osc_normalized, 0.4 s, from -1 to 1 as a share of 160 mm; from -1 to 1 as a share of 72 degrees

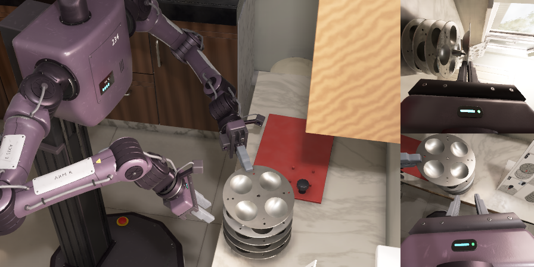R 503 -216 214, 49 33 -81, 56 -83 0, 35. L 535 -27 191, 64 -74 -21, 14 -16 98, 2. Base. Camera 931 -1078 1387, -33 65 -69, 91 41 -4

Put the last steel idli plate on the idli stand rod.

[0.000, 0.000, 0.000, 0.000, 0.000, 0.000, 0.37, -0.003, -0.007, -0.037, 0.000, 0.000, 0.000, 1.00, 0.000, 0.000, 0.000]
